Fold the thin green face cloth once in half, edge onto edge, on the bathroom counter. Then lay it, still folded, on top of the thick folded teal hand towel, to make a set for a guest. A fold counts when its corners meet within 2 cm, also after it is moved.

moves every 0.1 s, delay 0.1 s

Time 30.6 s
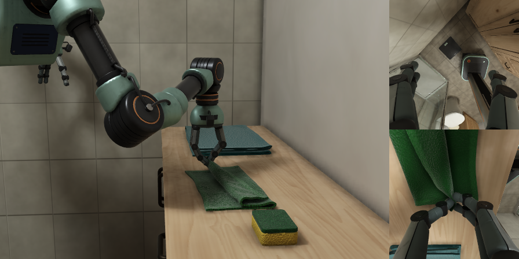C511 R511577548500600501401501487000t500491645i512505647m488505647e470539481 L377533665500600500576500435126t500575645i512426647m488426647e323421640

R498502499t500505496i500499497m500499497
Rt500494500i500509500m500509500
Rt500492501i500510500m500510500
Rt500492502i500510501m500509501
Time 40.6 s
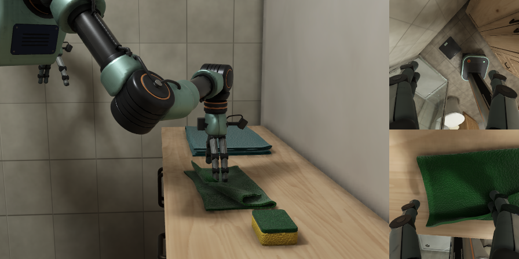C511 R516579536499600504516505401126t500425645i512574646m488574646e480523463 L377533665500600500576500435126t500575645i512426647m488426647e323421640

R502499480
R503499480
R503499480
R502499481
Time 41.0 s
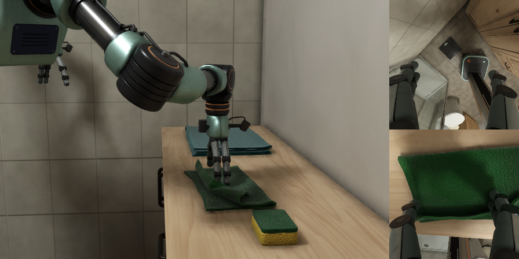C511 R517579528499600504516505401126t500425645i512574646m488574646e485508453 L377533665500600500576500435126t500575645i512426647m488426647e323421640

R502499482500500501500
R502498484
R501498491
hold
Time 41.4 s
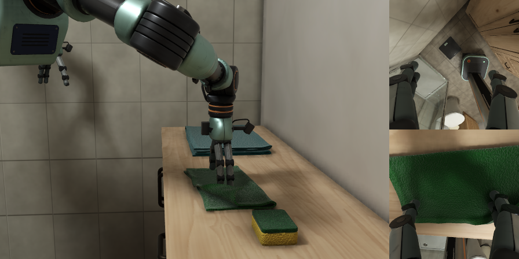C511 R519579521498600504516504401126t500425645i512574646m488574646e492491450 L377533665500600500576500435126t500575645i512426647m488426647e323421640

R499499499
hold
hold
R498491506t500505500i500495500m500495500
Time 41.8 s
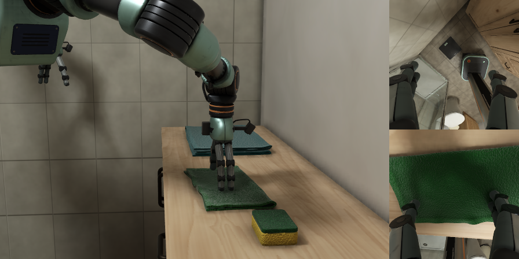C511 R519579521498600504516505401126t500425645i512574646m488574646e492491450 L377533665500600500576500435126t500575645i512426647m488426647e323421640

R498483513498500499500t500513500i500488500m500487500
R497482520497500499500i500488500m500488500
R497485524496500499500t500510500i500489500m500489500
R496487527496499498500t500507500i500489500m500489500
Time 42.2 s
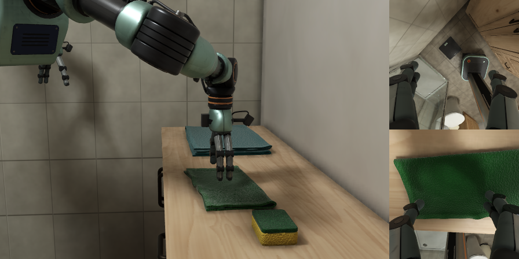C511 R518573528499600502516502401107t500437645i512562647m488561647e487510456 L377533665500600500576500435126t500575645i512426647m488426647e323421640

R496497529497499498500t500505500i500488500m500488500
R496508530497500499500t500505500i500488500m500488500
R496514523t500506500i500488500m500488500
R496516514t500508500i500488500m500488500
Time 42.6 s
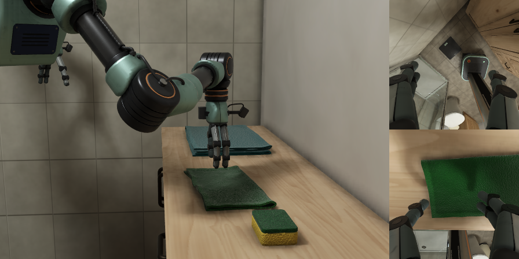C511 R517574541500600497516497401087t500444646i512548647m488548647e477533476 L377533665500600500576500435126t500575645i512426647m488426647e323421640

R498511505t500509500i500488500m500488500
Rt500509500i500488500m500488500
R500500499t500509500i500489500m500489500
Rt500509500i500495500m500495500
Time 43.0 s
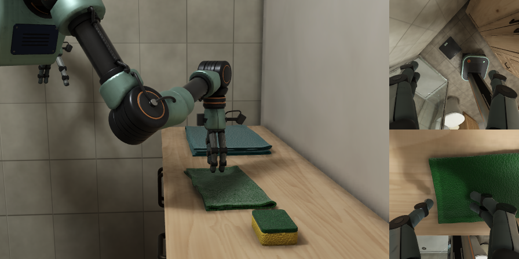C511 R517578543500600497516497401063t500454646i512534647m488534647e474536479 L377533665500600500576500435126t500575645i512426647m488426647e323421640

Rt500510500i500495500m500495500
Rt500512500
Rt500502499
Rt500510498i500491498m500491498
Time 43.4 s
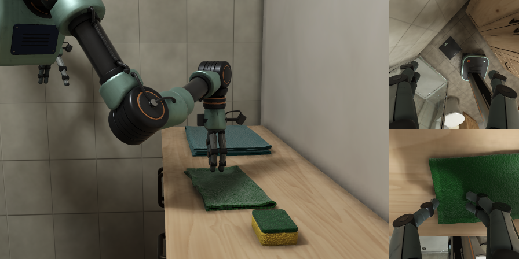C511 R517578543501600497516497401045t500466646i512529647m488528647e474536479 L377533665500600500576500435126t500575645i512426647m488426647e323421640

Rt500502500i500499500m500499500
R500499496t500509499i500495499m500495499
R501499492t500501501i500504501m500504501
R501499492
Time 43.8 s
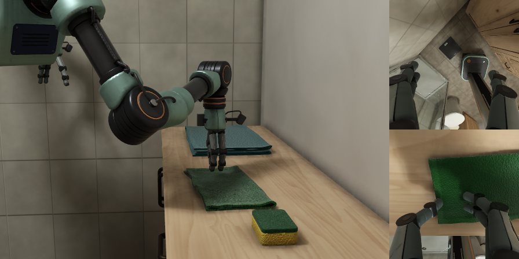C511 R517578542501600497516497401035t500472645i512524646m488524646e475535477 L377533665500600500576500435126t500575645i512426647m488426647e323421640

hold
Rt500499500m500502500
hold
hold
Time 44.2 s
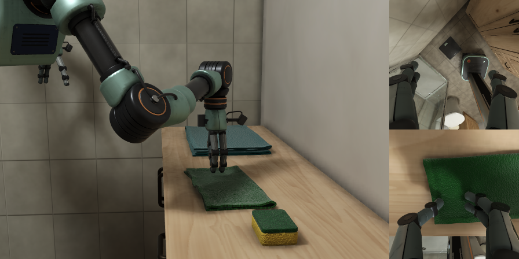C511 R517578541501600497516497401039t500471645i512528647m488528647e476534476 L377533665500600500576500435126t500575645i512426647m488426647e323421640

hold
R500499499
R501500499
hold
hold
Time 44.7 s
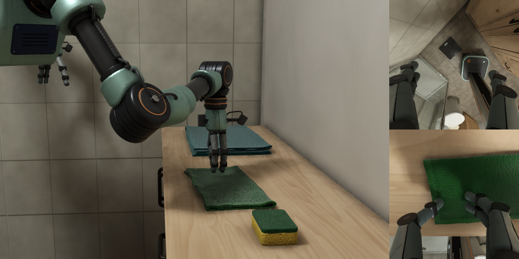C511 R517578541500600497516497401040t500471645i512528647m488528647e476534476 L377533665500600500576500435126t500575645i512426647m488426647e323421640

R499499499
R499501499
R499503499
R498505499
R498505498
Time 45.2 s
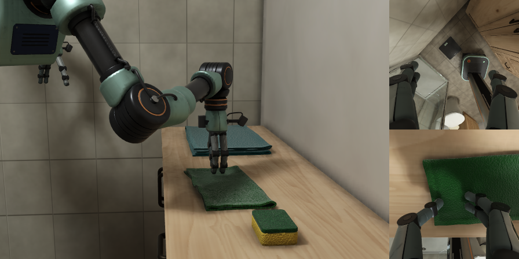C511 R517579541501600497516497401040t500471645i512528647m488528647e475535477 L377533665500600500576500435126t500575645i512426647m488426647e323421640

R499505499
R499505499
R499505499
R499506499
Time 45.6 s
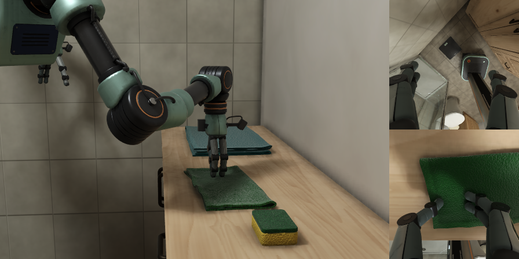C511 R517581541501600497516497401040t500471645i512528647m488528647e474535477 L377533665500600500576500435126t500575645i512426647m488426647e323421640

R499499499
hold
Rt500499501
R500500499
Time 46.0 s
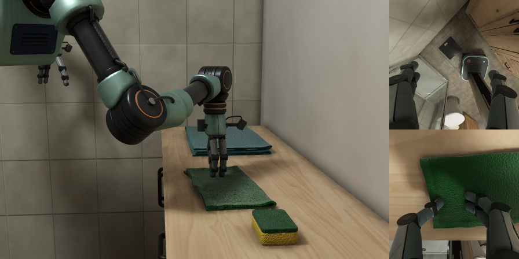C511 R517581541501600497516497401040t500471645i512528647m488528647e474535477 L377533665500600500576500435126t500575645i512426647m488426647e323421640

hold
hold
R500503499t500499500
R500505499t500504500i500495500m500496500
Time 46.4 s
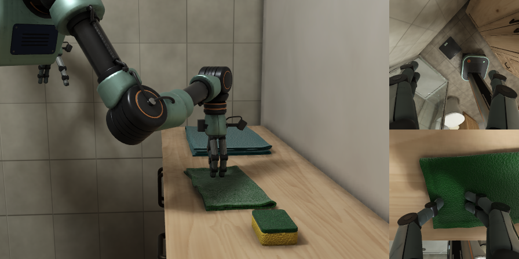C511 R517581541501600497516497401040t500471646i512528647m488528647e474535477 L377533665500600500576500435126t500575645i512426647m488426647e323421640

Rt500505500m500495500
R500504498i500494500
Rt500505500i500494500m500495500
Rt500505500i500494500m500495500
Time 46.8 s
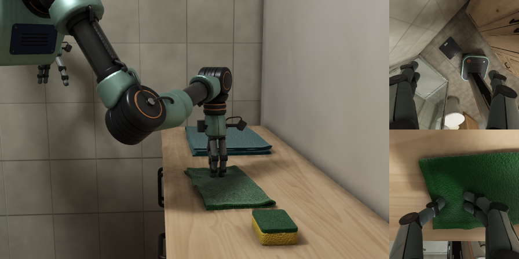C511 R517582541501600497517497401033t500475645i512524647m488525647e474535477 L376533665500600500576500435126t500575645i512426647m488426647e323421640

Ri500494500m500495500
Rt500505500i500494500m500495500
Ri500494500m500495500
Rt500504500i500494500m500495500
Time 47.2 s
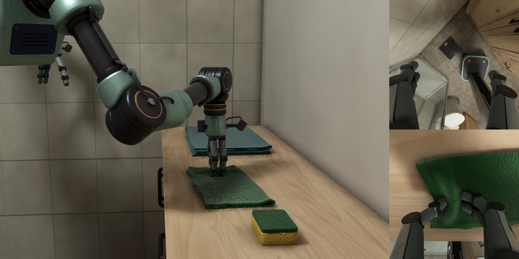C511 R517582541501600497517497401023t500479645i512519647m488520647e474535477 L376533665500600500576500435126t500575645i512426647m488426647e324421640

Rt500504500i500494500m500495500
Rt500504500i500494499m500495500
Rt500504500i500494499m500495500
Rt500504500i500494500m500495500
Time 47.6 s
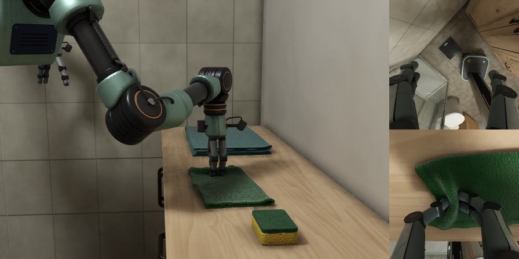C511 R517582541501600497517497401015t500483645i512514647m488515647e474535477 L377533665500600500576500435126t500575645i512426647m488426647e324421640

Rt500504500m500495500
Rt500499500i500495500m500495500
Ri500493499m500494500
Ri500493499m500494499
Ri500493499m500493499
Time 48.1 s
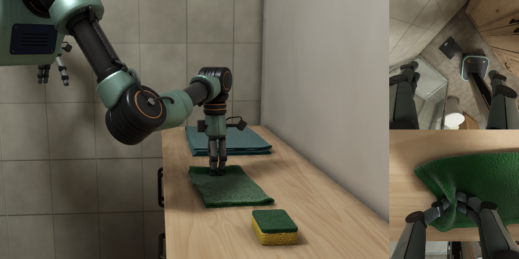C511 R517581541501600497516497401010t500483645i512510647m488511647e474535477 L377533665500600500576500435126t500575645i512426647m488426647e324421640

Ri500499499m500494499
Rt500499501m500494500
Rm500494500
Rt500504499i500495499m500495498
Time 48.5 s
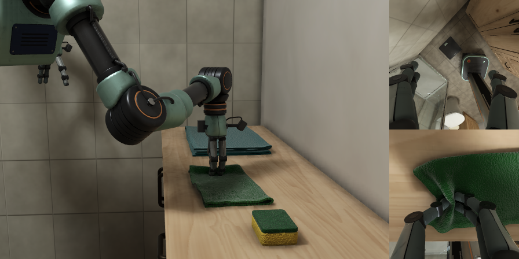C511 R517581541501600497517497401008t500482645i512509646m488507648e474535477 L377533665500600500576500435126t500575645i512426647m488426647e324421640

Rt500516494i500486495m500487493
Rt500526487i500478490m500479488
Rt500527485i500478488m500478487
R499499499t500526486
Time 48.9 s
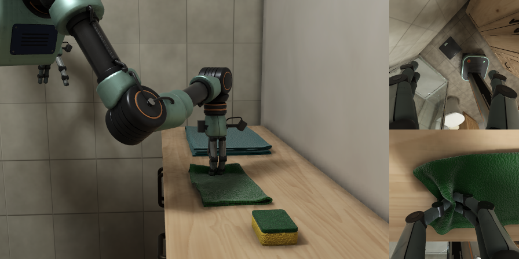C511 R517582541501600497517497401002t500486644i512505646m488505646e474535477 L377533665500600500576500435126t500575645i512426647m488426647e324421640

R499492499m500479488
R500485499
R500478499
R499474499
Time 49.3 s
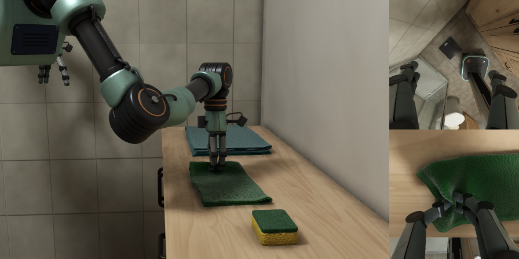C511 R517576541501600497516497401002t500486644i512505646m488505646e476533476 L377533665500600500576500435126t500575645i512426647m488426647e323421640

R499473499501500500500
R499474499
R499477499
R500486499
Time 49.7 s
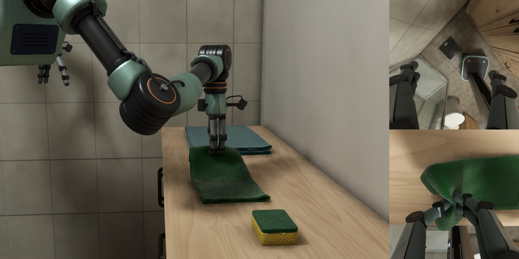C511 R517565541501600497516497401002t500486644i512505646m488505646e482528474 L377533665500600500576500435126t500575645i512426647m488426647e323421640

hold
R499499499
hold
hold
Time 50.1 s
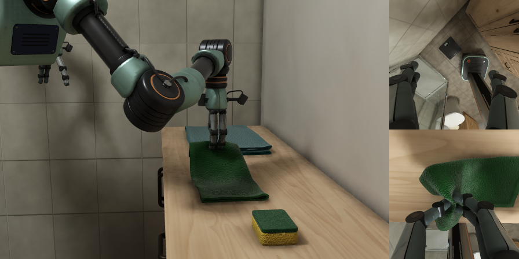C511 R517564541501600497516497401002t500486644i512505646m488505646e483528474 L377533665500600500576500435126t500575645i512426647m488426647e323421640

hold
hold
R502490503503501500500
R504479507505503500500
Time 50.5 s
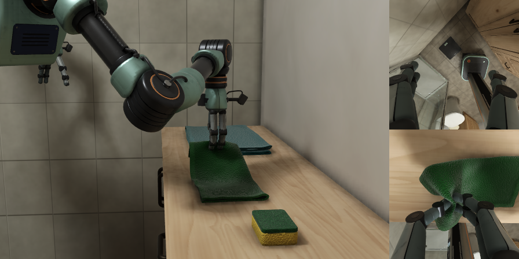C511 R517563541500600499516499401002t500486644i512505646m488505646e484527473 L377533665500600500576500435126t500575645i512426647m488426647e323421640

R506467512507504500500
R508459518510505500500
R509456524512505501500
R509457529513505501500
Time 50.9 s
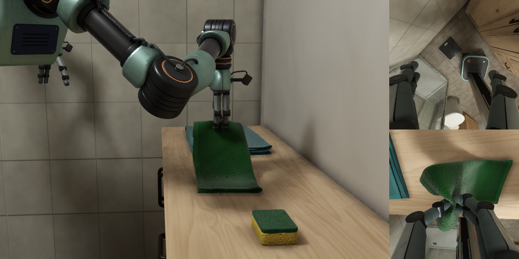C511 R521547549500599512509512401002t500486644i512505645m488505646e492519474 L377533665500600500576500435126t500575645i512426647m488426647e323421640

R508461534514503501500
R507466537514501500500
R506469540513500500500
R505471541513500500500
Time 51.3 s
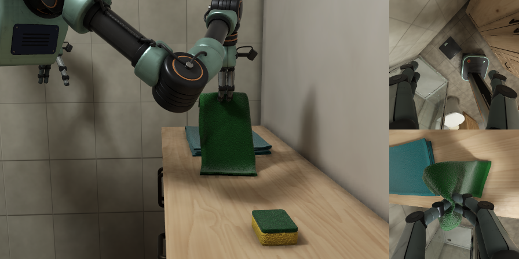C511 R525532566500595531507531405002t500485644i512504645m488504646e496520488 L377533665500600500576500435126t500575645i512426647m488426647e323421640

R503473541513500500500
R503472539513500500500
R502469536512500500500
R501469533510501500500
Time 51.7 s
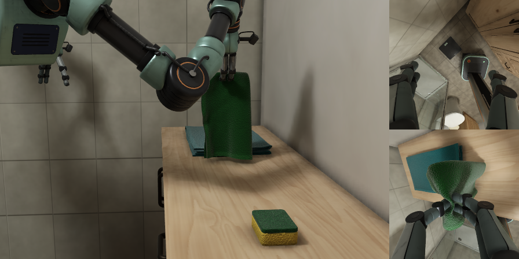C511 R526520584499588548507548413002t500485644i512504645m488504645e496522505 L377533665500600500576500435126t500575645i512426647m488426647e323421640

R500477535508500501500
R499490537506500501500
R498500539504500501500
R497508539501500501500
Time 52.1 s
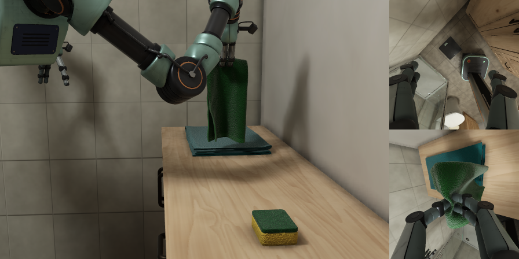C511 R526514600498583556505556417001t500485644i512504645m488504645e493521523 L377533665500600500576500435126t500575645i512426647m488426647e323421640

R498513536498500500500
R499515534496500499500
R499516534494500499500
R499515534493500500500
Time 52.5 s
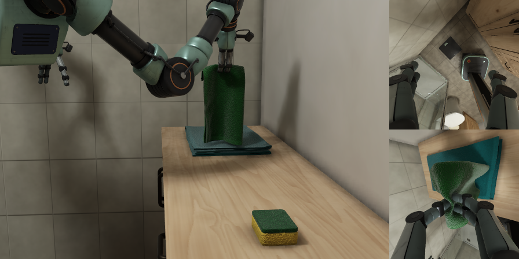C511 R526521616497586550506550414001t500485644i512504645m488504645e486520541 L377533665500600500576500435126t500575645i512426647m488426647e323421640

R499515533494500500500
R499517532495500500500
R499519530499500501500
R500521529502499501500
